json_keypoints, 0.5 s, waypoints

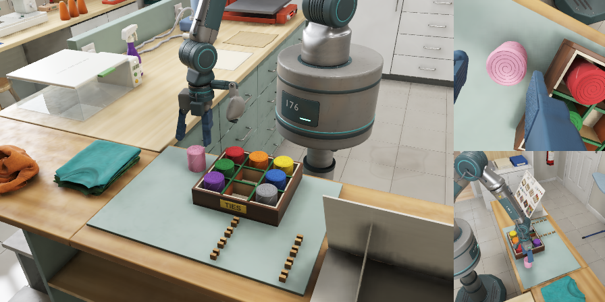R 512 -71 109, 0 0 -100, -46 89 0, 64. Base. Camera 1172 685 703, -59 -60 -53, -70 72 -4
{"arm": {"points": [512.1, -71.9, 229.4, 530.9, -109.0, 109.2, 492.4, -34.0, 109.6]}, "base": [0.0, 0.0, 0.000]}

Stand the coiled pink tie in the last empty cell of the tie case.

{"arm": {"points": [514.2, -74.8, 188.7, 533.4, -112.1, 68.7, 494.9, -37.1, 68.8]}, "base": [0.3, -0.1, 0.000]}
